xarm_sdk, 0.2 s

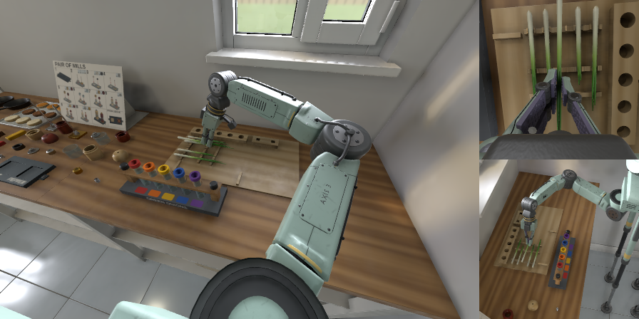R 714 279 79, -3 34 -94, 100 -4 -5, 7. Base. Camera 235 20 500, 68 18 -71, 25 -97 0
arm.set_servo_cartesian([714.4, 279.5, 78.6, -177.1, -19.5, 86.5])
arm.set_gripper_position(49)
base.move(0.0, 0.0, 0.0)

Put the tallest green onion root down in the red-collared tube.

arm.set_servo_cartesian([695.8, 288.9, 102.8, -166.8, -16.0, 73.2])
arm.set_gripper_position(42)
base.move(0.1, 0.1, 0.0)
